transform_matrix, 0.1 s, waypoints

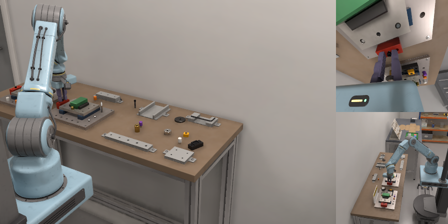R 510 332 57, 0 0 -100, -98 19 0, 14. Base. Camera -610 -850 743, 78 45 -43, 50 -87 0
matrix: -0.189 -0.982 -0.001 0.510 -0.982 0.189 -0.004 0.332 0.004 0.000 -1.000 0.057; gripper: 0.014
base: 0.000 0.000 0.000

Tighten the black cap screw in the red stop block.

matrix: 0.062 -0.998 -0.001 0.510 -0.998 -0.062 -0.004 0.331 0.004 0.001 -1.000 0.057
